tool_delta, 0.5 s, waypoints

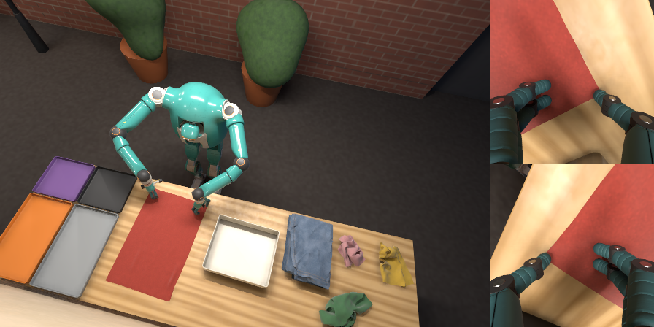R -514 1666 690, 0 100 0, 42 0 -91, 55, tips 0 -37 145, 12 35 146, -12 35 146. L -190 1665 583, 0 100 0, 78 0 62, 55, tips 0 37 145, 12 -35 146, -12 -36 147. Base. Camera 2483, 5 87 48, 100 -5 0

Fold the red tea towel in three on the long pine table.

R500500504500500500501t500500500i500500500m500501501 L500500504500500500501t500500500i500500500m500500500 B500500500
